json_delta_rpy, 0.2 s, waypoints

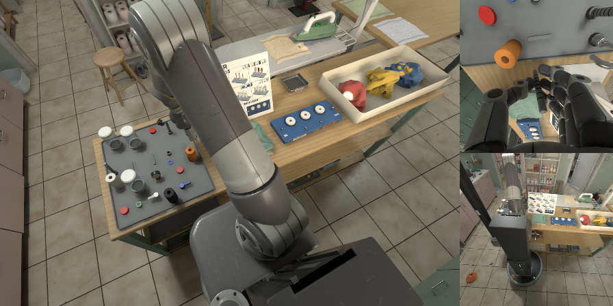R 568 25 116, -4 -20 -98, 98 -19 0, 8, tips 0 -15 174, 30 11 177, 0 16 178, -30 12 177. Base. Head -26 60. Camera 0 128 895, 45 -22 -87, -44 -90 0

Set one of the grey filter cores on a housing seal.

{"arm": {"position": {"x": -23.2, "y": -172.4, "z": 3.9}, "rotation": {"roll": 0.0, "pitch": -0.1, "yaw": -0.1}, "grip": 0.00, "thumb": {"thumb_x": 0.0, "thumb_y": 2.4, "thumb_z": -1.4}, "index": {"index_x": 0.0, "index_y": -0.4, "index_z": 0.0}, "middle": {"middle_x": 0.0, "middle_y": -5.6, "middle_z": -2.0}, "ring": {"ring_x": 0.0, "ring_y": -0.4, "ring_z": 0.0}}, "base": {"forward": 0.1, "left": 0.0, "turn_left": 0.0}, "head": {"pan": 0.3, "tilt": 0.0}}
